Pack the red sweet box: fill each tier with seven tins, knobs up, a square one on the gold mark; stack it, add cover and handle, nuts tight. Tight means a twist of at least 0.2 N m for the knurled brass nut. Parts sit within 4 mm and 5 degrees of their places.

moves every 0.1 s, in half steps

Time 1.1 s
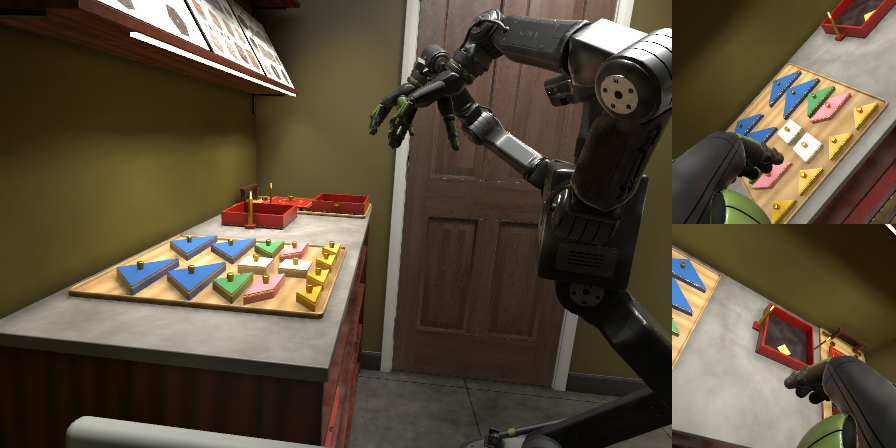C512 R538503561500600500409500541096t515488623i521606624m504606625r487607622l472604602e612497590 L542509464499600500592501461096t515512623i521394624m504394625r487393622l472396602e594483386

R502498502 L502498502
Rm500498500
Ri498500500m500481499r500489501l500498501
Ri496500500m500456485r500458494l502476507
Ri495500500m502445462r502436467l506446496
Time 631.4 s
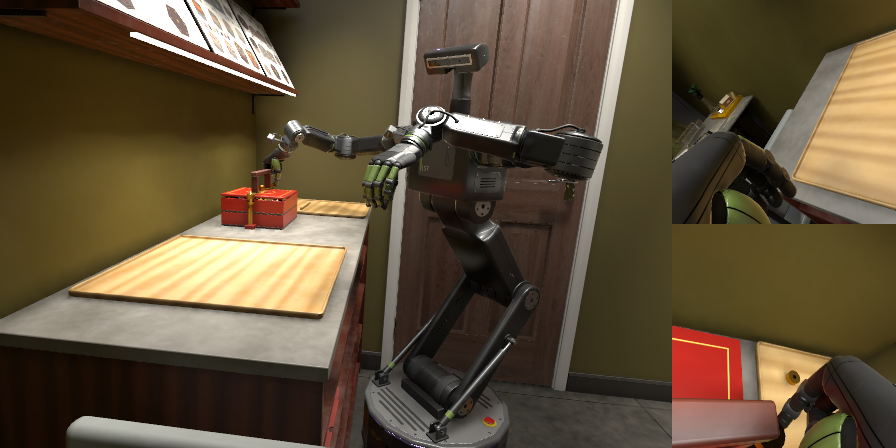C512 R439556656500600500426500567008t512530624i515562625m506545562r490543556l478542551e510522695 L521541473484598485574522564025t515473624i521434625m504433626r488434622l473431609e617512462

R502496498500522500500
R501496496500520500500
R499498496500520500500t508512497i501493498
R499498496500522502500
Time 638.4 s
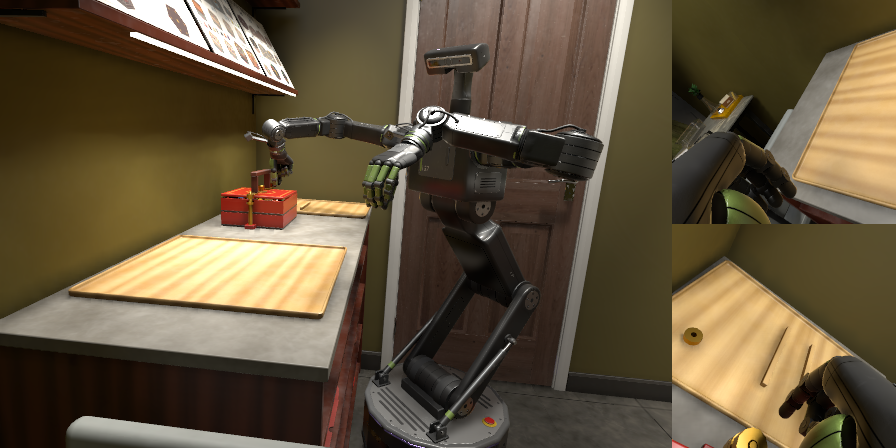C512 R443556658498600499521501598027t515518624i515576626m506544574r490540566l479539559e498500680 L521541472484598485574522564025t515473624i521434625m504433626r488434622l473431609e617512462

R497496496500510498500t502488500
R497496494500510500500m500499500e494492487
R495496495502510500500t504493499e493488485
R495494495502510498500t504495499e493490485
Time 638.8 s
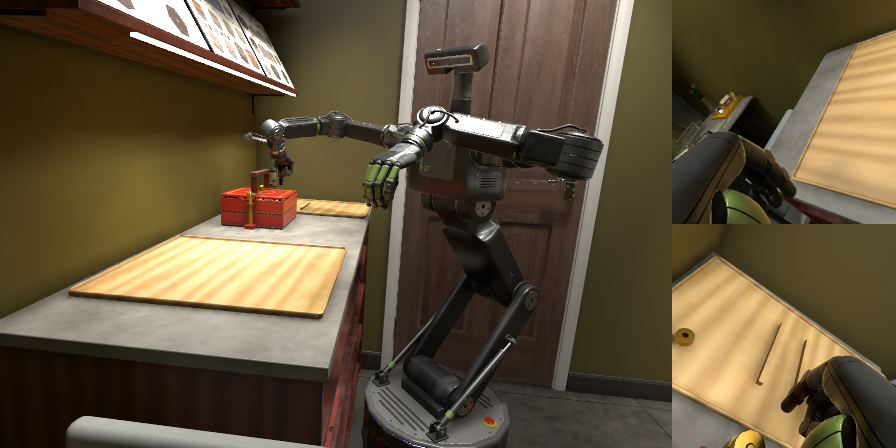C512 R444556659498600499526501596037t513510624i515580625m506543574r490540566l479539559e498499679 L521541473484598485574522564025t515473624i521434625m504433626r488434622l473431609e617512463

R495496493500510498500t505496500e493494485
R495496493500510498500t504497500e493494485
R495494493500510500500e493494485
Rt505499500
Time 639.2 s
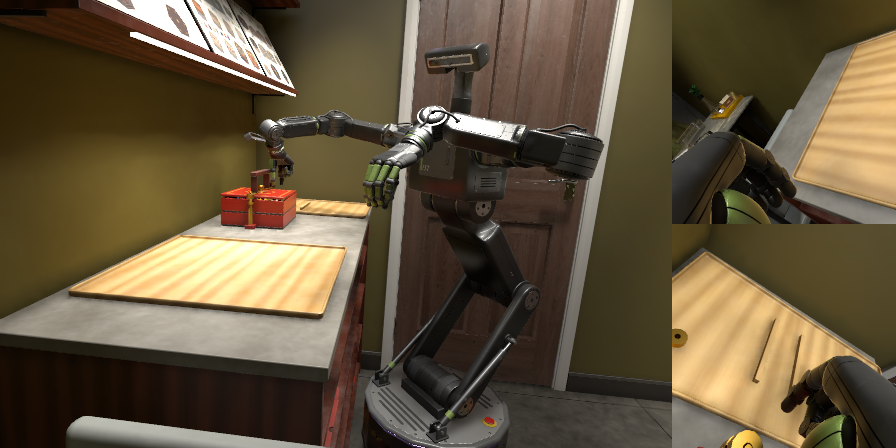C512 R444556659498600499532502595036t514511624i515580625m506543574r490540566l479539559e498498678 L521541473484598485573522564025t515473624i521434625m504433626r488434622l473431609e617512462

hold
R495494495502502498500
Rt504497500
R500498498500500500500t504497500
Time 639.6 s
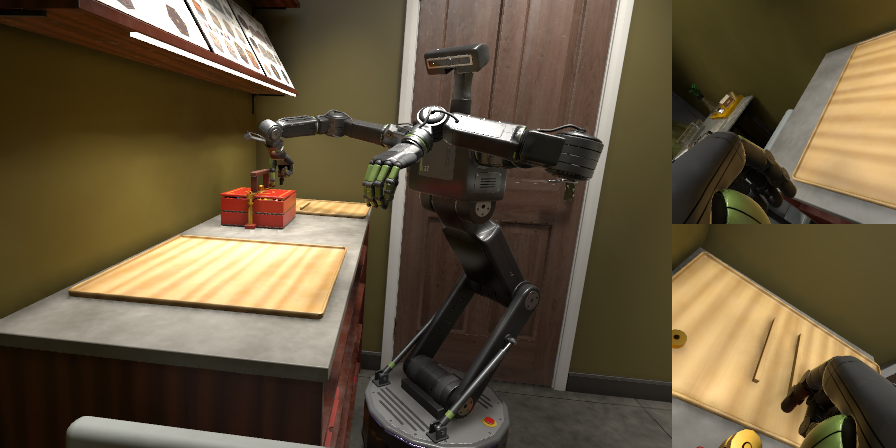C512 R444556659498600499533502594034t515513624i515580625m506543574r490540566l479539559e498498678 L521541473484598485573522564025t515473624i521434625m504433626r488434622l473431609e617512462

hold
hold
Rt502498500
Rt502499500
hold
hold
Rt501499500
hold
hold
Rt501499500
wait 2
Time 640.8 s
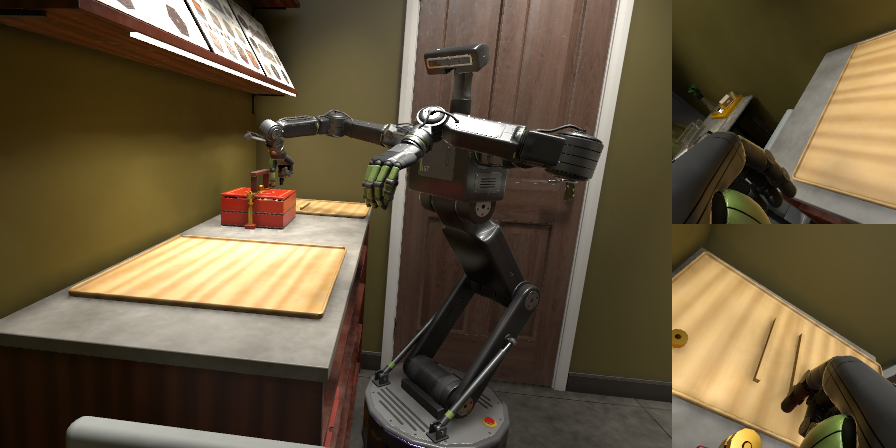C512 R444556658497600499532502595034t515513624i515580625m506543574r490540566l479539559e498498679 L521541472484598485574522564025t515473624i521434625m504433626r488434622l473431609e617512462

hold
R500498498500490500500
R502498500500470500500
R502498500502454498500
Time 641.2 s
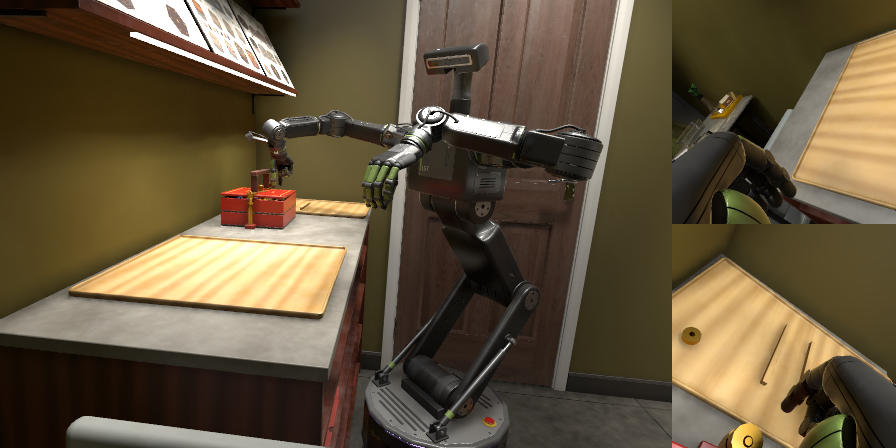C512 R444556658497600498518502598035t517512624i515580625m506543574r490540566l479539559e499498680 L520541472484598485574521564025t515473624i521434625m504433626r488434622l473431609e617512463

R502498502500516500500t499500500
hold
Rt498501500
Rt500501500
hold
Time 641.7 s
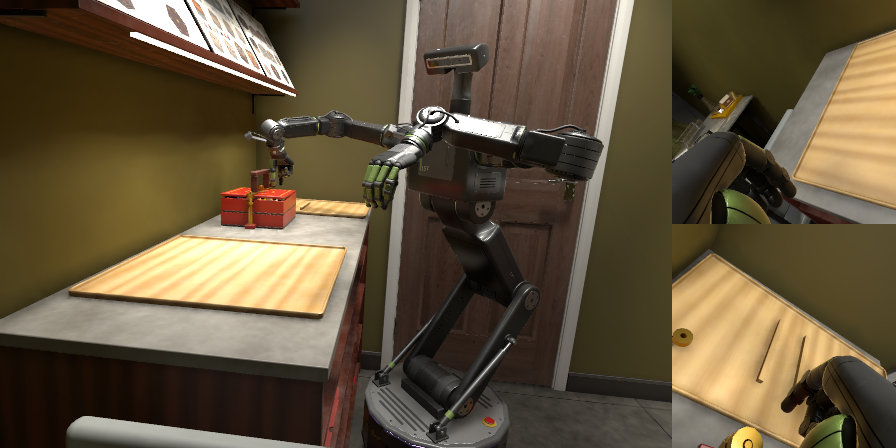C512 R444556658497600498529503596033t514513624i515580625m506543574r490540566l479539559e498499680 L521541472484598485573521564025t515473624i521434625m504433626r488434622l473431609e617512462

R502498500500502500500t501487500i500512500
R502498500500506500500t501483500i500513500
R502498500500508500500t501483499
R500496500500508500500t501488499
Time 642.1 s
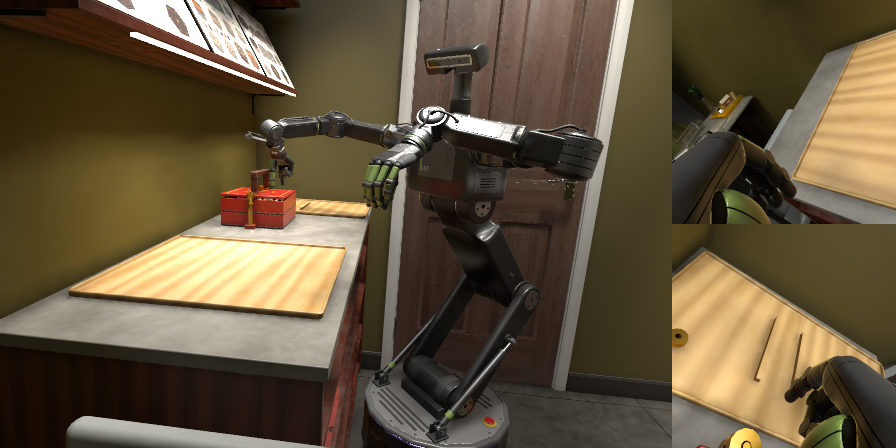C512 R444556658496600498533503594055t514498624i515593626m506543574r490540566l479539559e498499679 L521541472484598485574522564025t515473624i521434625m504433626r488434622l473431609e617512462

R500496500500508500500t502493499
R500496498500508500500t503496499
R498498498500510500500t504499499
R498496500500510498500t504500500
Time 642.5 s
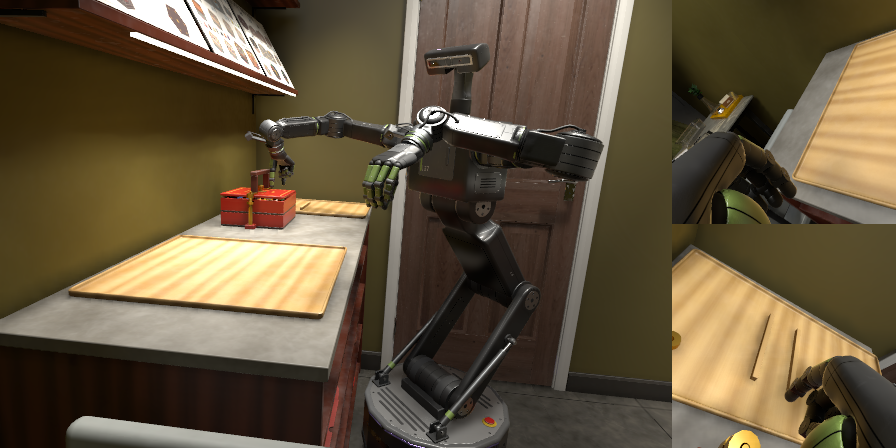C512 R444556658496600499538503593057t513496624i515593625m506543574r490540566l479539559e498499679 L521541472484598485574522564025t515473624i521434625m504433626r488434622l473431609e617512462

R498496500500510498500t505500500
R496496499500508498500t505501500
Rt506501500
R496498501500504498500t506500500
Rt506499500
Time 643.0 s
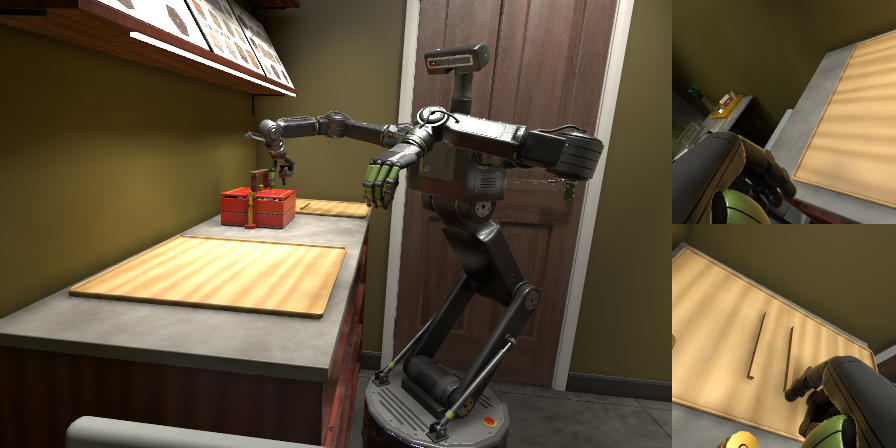C512 R445556658496600499541503591053t514500624i515593625m506543574r490540566l479539559e498500678 L521541472484598485574522564025t515473624i521434625m504433626r488434622l473431609e617512462

hold
R500500500500500500500
hold
R498498500
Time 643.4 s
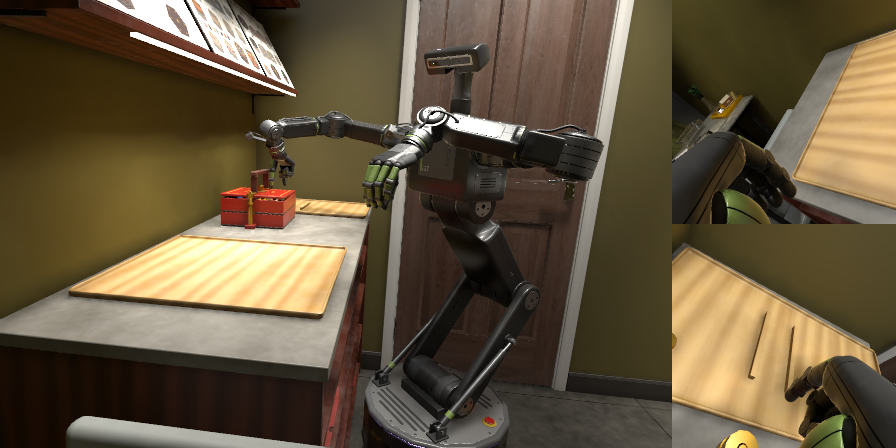C512 R445556658495600499540503592053t517500624i515593625m506543574r490540566l479539559e498500679 L521541472484598485574522564025t515473624i521434625m504433626r488434622l473431609e617512462

Rt503499500
hold
Rt502499500
hold
hold
Rt502499500
hold
Rt501499500
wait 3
R498498502500488498500
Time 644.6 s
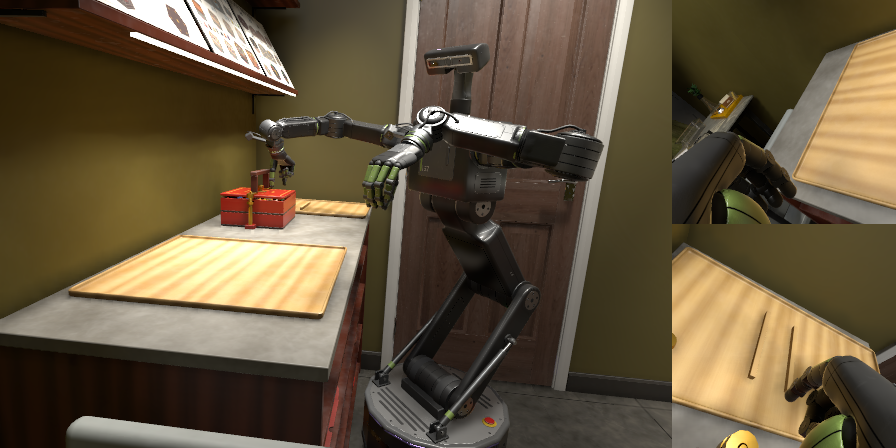C512 R445556658495600499539503592053t515500624i515593625m506543574r490540566l479539559e498500679 L521541472484598485574521564025t515473624i521434625m504433626r488434622l473431609e617512462

R500498502500466498500
R504498501500452498500
R504498501500518502500t499500500
R502496502500540502500t498501500
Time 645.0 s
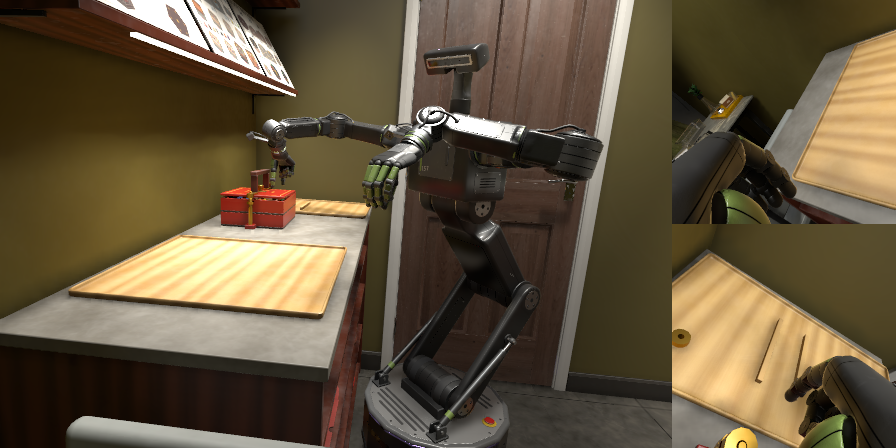C512 R444556659495600498536504593054t516500624i515593625m506543574r490540566l479539559e499500681 L521541472484598485573522564025t515473624i521434625m504433626r488434622l473431609e617512462

hold
hold
hold
R502498500500502500500t500487498i500512498
R502498500500506500500t500484497
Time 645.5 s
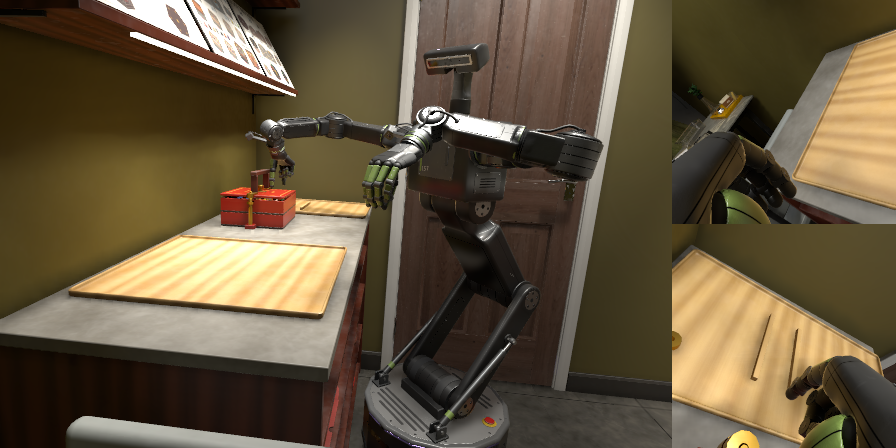C512 R445556659495600498538503593061t514495624i515600625m506543574r490540566l479539559e498500680 L521541472484598485574522564025t515473624i521434625m504433626r488434622l473431609e617512462

R502498500500508500500t501484496
R500498500500510500500t502489496
R500498498500510500500i500501500
R500496498500508500500t505496499
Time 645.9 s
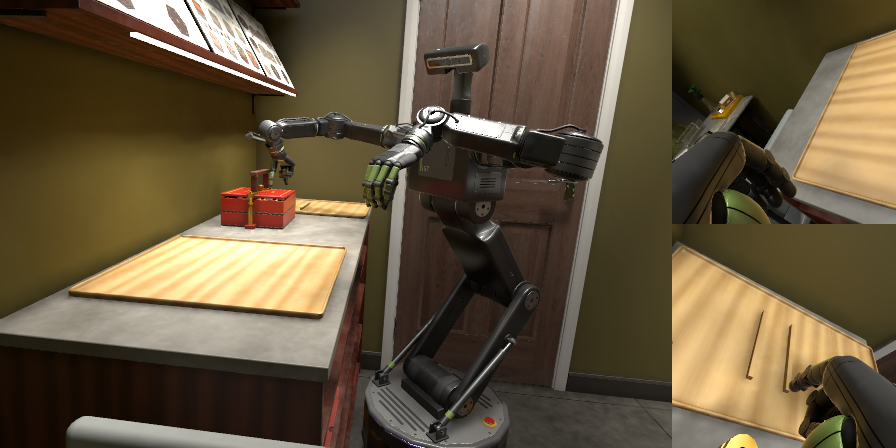C512 R445557659495600499543503590074t511485621i515606623m506543574r490540566l479539559e498501679 L521541472484598485574522564025t515473624i521434625m504433626r488434622l473431609e617512462

R498496498500508500500t507499500e496492491
R498498498500510500500t508501501e496490489
R498498500500510500500t510502501
R496498501500508500500t511503502
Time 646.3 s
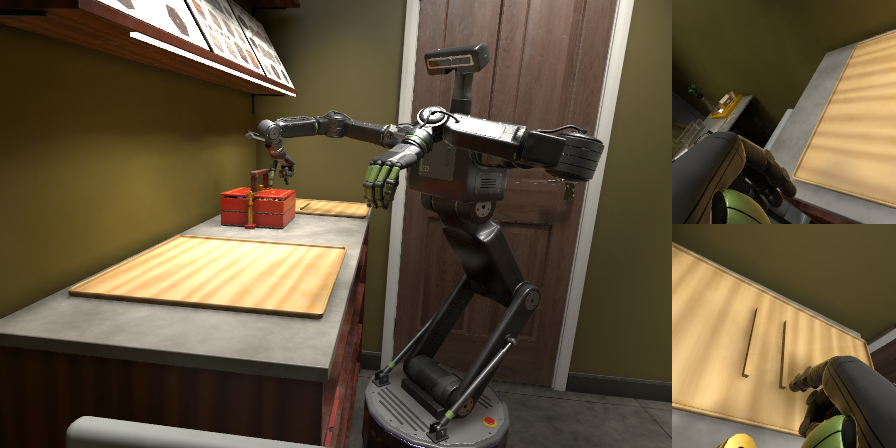C512 R445556658495600499547503588071t511489622i515606624m506543574r490540566l479539559e497499678 L521541472484598485574522564025t515473624i521434625m504433626r488434622l473431609e617512462

Rt511503502
Rt512503502
Rt513502501
R500500502500500500500t513499500
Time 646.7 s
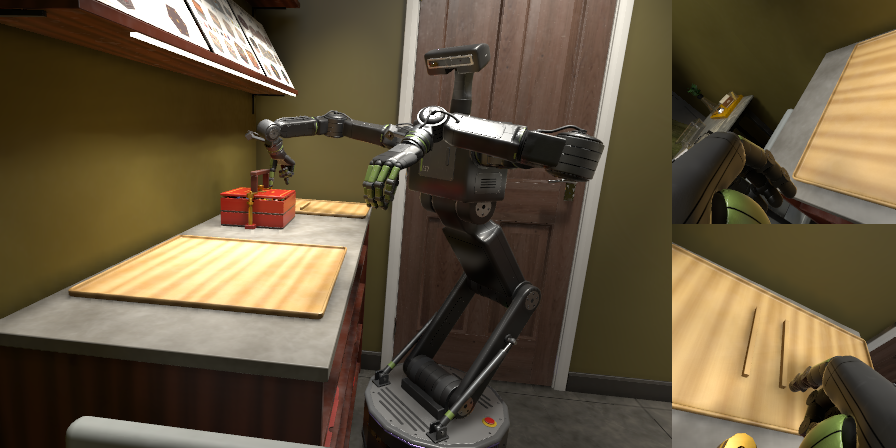C512 R445556658495600499547503588064t513495624i515606624m506543574r490540566l479539559e497499677 L521541472484598485573522564025t515473624i521434625m504433626r488434622l473431609e617512462

hold
Rt511496498
hold
Rt509496499
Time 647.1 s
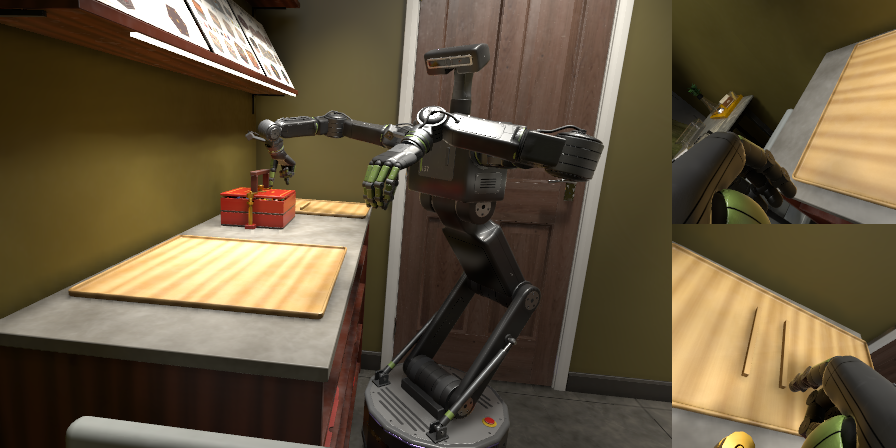C512 R445556658495600499547503588065t515495624i515606624m506543574r490540566l479539559e497499678 L521541472484598485574521564025t515473624i521434625m504433626r488434622l473431609e617512462

Rt508497499
Rt506497499
Rt505497499
Rt503497499
Rt501497499
hold
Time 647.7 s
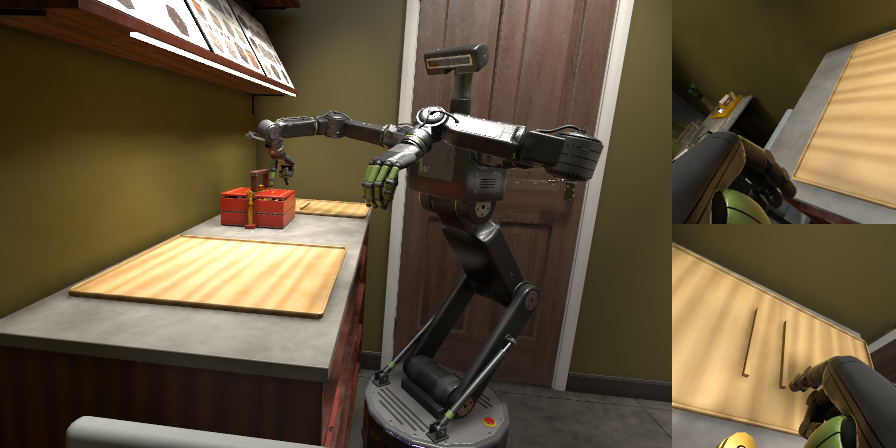C512 R445556658495600499547503588065t513495623i515606624m506543574r490540566l479539559e497499678 L521541472484598485574521564025t515473624i521434625m504433626r488434622l473431609e617512462

Rt505497499
Rt501498500
Rt505498500
hold
R500498500t502498499
Rt506497499
R500498500500496500500t503498500
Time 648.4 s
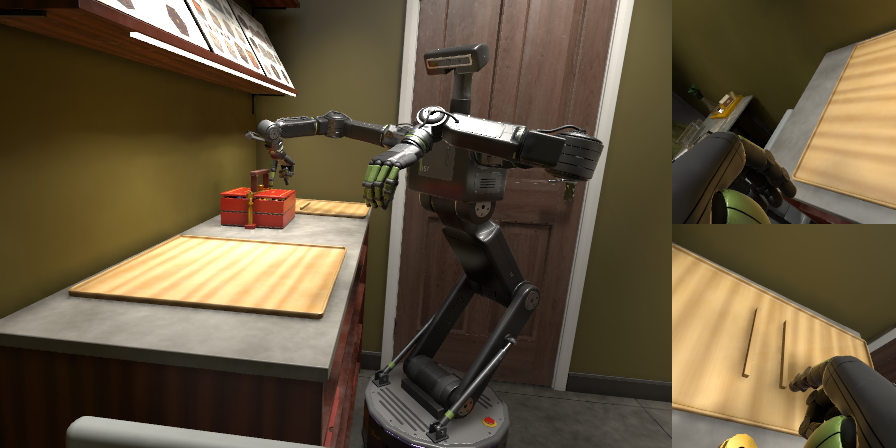C512 R445556658495600499547503588064t513496623i515606624m506543574r490540566l479539559e497499678 L521541472484598485574522564025t515473624i521434625m504433626r488434622l473431609e617512462

R500498500500476500500t503497500
R500498500500454500500t504497500
R502498500500508500500t504497499
Rt500496500
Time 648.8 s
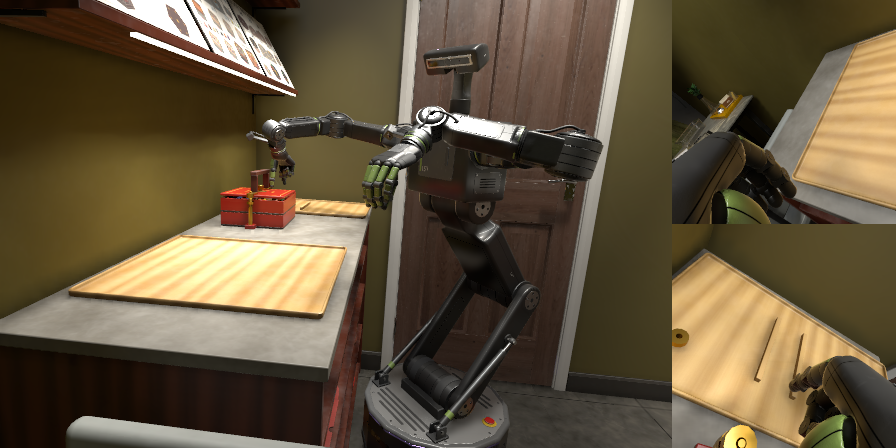C512 R445556658495600499538503593066t517493623i515606624m506543574r490540566l479539559e498500680 L521541472484598485574522564025t515473624i521434625m504433626r488434622l473431609e617512462

Rt499495500
Rt502494500
Rt503496499
Rt504497499
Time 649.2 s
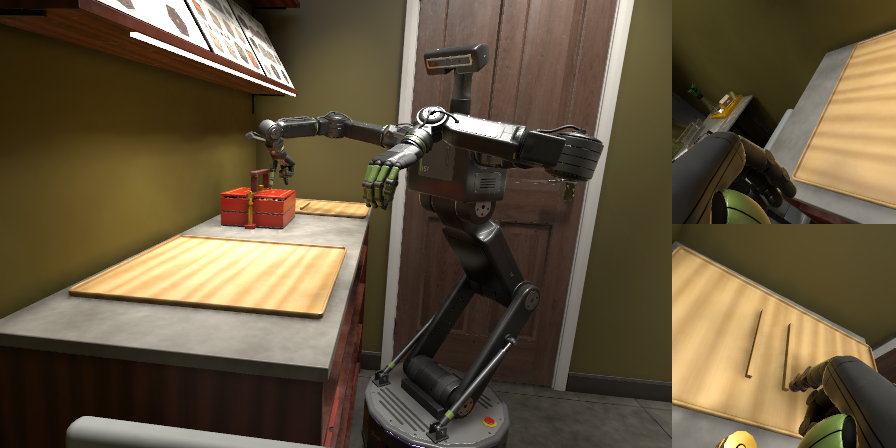C512 R445556658495600499543503590070t513489623i515606624m506543574r490540566l479539559e498500679 L521541472484598485574521564025t515473624i521434625m504433626r488434622l473431609e617512462

R502498502500504500500t504496499
R502498500500508500500
R500498498500510500500t505496499e496492491
R500498500500508500500
